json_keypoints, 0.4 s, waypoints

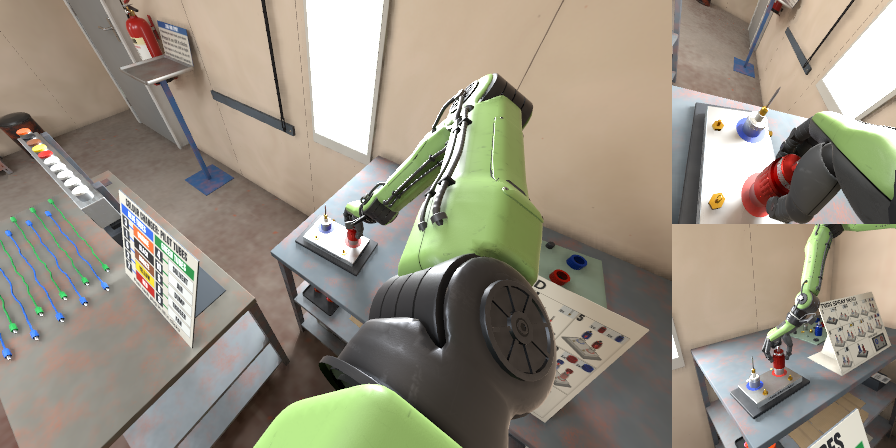R 373 -508 939, 0 0 -100, 85 -53 -1, 41, tips 13 18 124, 24 73 125, 6 74 125, -10 43 56. Base. Head -52 50. Camera 97 -61 1586, 40 -51 -77, -79 -61 0
{"arm": {"points": [373.4, -508.8, 1059.0, 347.1, -492.3, 939.2, 398.8, -524.3, 938.9], "thumb": [13.5, 17.8, 123.9], "index": [24.2, 73.4, 125.5], "middle": [5.9, 73.8, 124.8], "ring": [-10.1, 42.8, 55.8]}, "base": [0.0, 0.0, 0.000], "head": [-0.909, 0.873]}

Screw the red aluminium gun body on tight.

{"arm": {"points": [373.0, -508.5, 1058.5, 340.7, -488.3, 938.7, 404.7, -527.8, 938.3], "thumb": [14.4, 12.1, 124.0], "index": [24.2, 82.4, 125.5], "middle": [5.9, 81.8, 124.8], "ring": [-10.0, 41.5, 62.2]}, "base": [-0.1, 0.0, 0.000]}
